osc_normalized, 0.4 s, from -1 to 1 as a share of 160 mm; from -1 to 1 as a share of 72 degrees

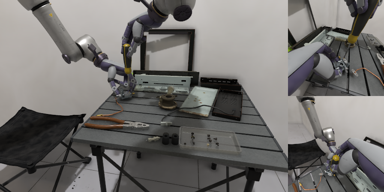R 589 15 187, -32 24 -92, 40 91 10, 19, tips 14 33 136, 24 69 138, 6 68 137, -11 28 71. L 602 62 23, -30 -55 -78, -88 48 1, 30, tips 17 -29 136, 24 -73 137, 5 -79 137, -11 -28 70. Camera 145 -487 320, 66 63 -40, 69 -72 -1

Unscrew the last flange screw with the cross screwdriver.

[0.004, -0.004, 0.093, 0.028, 0.011, -0.202, 0.93, 0.000, 0.000, 0.000, 0.000, 0.000, 0.000, 0.000, 0.000, 0.000, 0.000, 0.000, 0.000, 0.000, 0.000, 0.000, 0.000, 0.000, 0.000, 0.71, 0.000, 0.000, 0.000, 0.000, 0.000, 0.000, 0.000, 0.000, 0.000, 0.000, 0.000, 0.000]
